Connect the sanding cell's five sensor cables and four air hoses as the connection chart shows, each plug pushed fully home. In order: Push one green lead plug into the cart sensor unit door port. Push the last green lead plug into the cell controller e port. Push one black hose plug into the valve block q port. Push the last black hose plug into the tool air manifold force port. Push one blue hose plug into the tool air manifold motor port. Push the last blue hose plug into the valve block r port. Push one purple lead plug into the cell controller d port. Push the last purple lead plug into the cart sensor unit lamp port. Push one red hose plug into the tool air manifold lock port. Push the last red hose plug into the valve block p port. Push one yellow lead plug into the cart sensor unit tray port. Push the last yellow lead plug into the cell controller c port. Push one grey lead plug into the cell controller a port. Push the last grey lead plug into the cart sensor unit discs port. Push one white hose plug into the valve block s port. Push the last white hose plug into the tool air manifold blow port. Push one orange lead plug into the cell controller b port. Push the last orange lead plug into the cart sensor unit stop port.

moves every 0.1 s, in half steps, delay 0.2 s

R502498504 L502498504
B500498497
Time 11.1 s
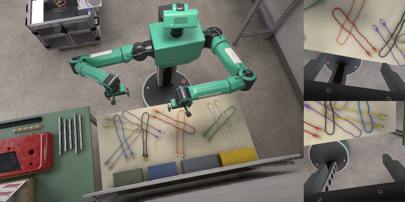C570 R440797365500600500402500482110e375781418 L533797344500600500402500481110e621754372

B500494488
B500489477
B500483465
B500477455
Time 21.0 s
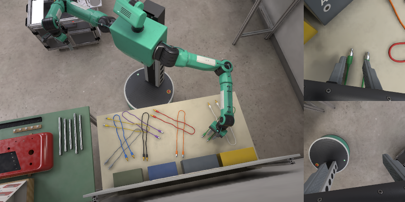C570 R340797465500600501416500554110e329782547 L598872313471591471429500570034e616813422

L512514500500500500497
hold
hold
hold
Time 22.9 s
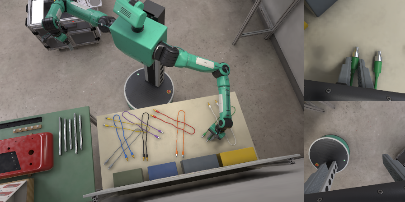C570 R340797465500600501416500554110e329781548 L596884312466588467430500572014e614818422

L532422500502460499500e506486524
L552432499502446499500
L571452497502440499500
L584476495502440499500e505488504
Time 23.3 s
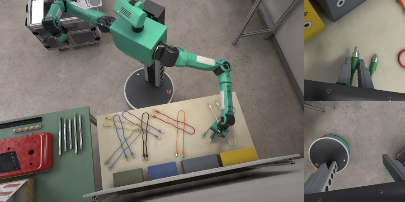C570 R340797465500600501416500554110e329782547 L602869311476589461415500552014e616814426

L590494489503440501500e501496493
L589506483504440500500e500496479
L575516470504448498500e499494462
L562526459502458499500
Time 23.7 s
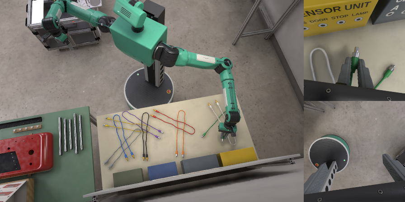C570 R340796465500600501416500554110e329781548 L620865309496590456400500509014e616812425

L540530457500478500500
L522534465
L508526477
L503514489499500498500
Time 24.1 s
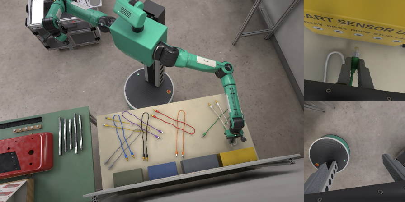C570 R340797465500600501416500554110e329781548 L632871300507590458401500484014e615811414

L501504497
hold
hold
hold
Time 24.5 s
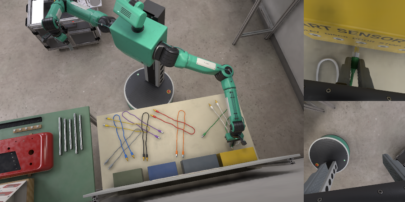C570 R340796465500600501416500554110e329781548 L633874298508590458401501484014e615811412

hold
hold
L499498503
hold
hold
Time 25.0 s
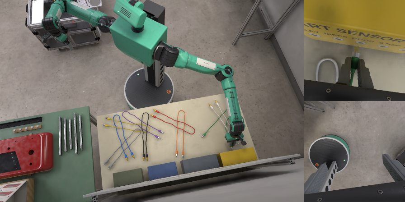C570 R340797465500600501416500554110e329781548 L632875298508590458401501484014e615811412

hold
hold
hold
hold
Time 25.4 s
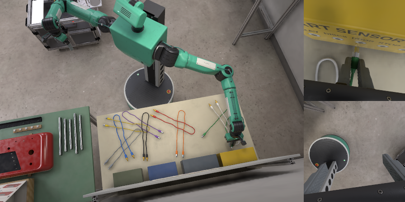C570 R340797465500600501416500554110e329781548 L632875298508590458401501484014e615811412

hold
hold
hold
hold
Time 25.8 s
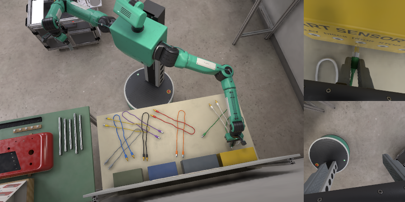C570 R340797465500600501416500554110e329781547 L632875298508590458401501484014e615811412

hold
hold
hold
L497496504498498501505
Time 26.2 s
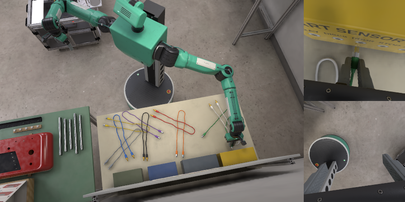C570 R340797465500600501416500554110e329781547 L632875298508590458401501484014e615811412

L494492506496498500490
L493490504493500499493
L494490501493500499493
L496492497496498500493
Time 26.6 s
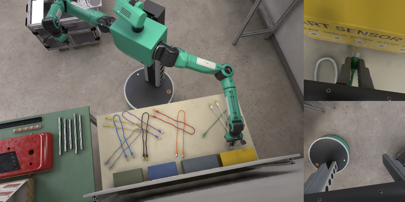C570 R340797465500600501416500554110e329781548 L631874298508589455401500483014e615812414

hold
L500498500
hold
hold
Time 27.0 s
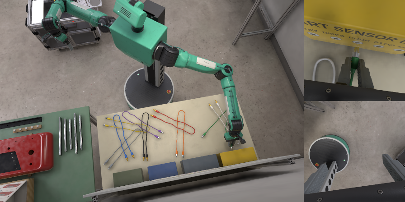C570 R340797465500600501416500554110e329781548 L631873298508588454402500482014e615812415

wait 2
L500498500
L502498495499502498500
L502496495
L501496497
L501498497
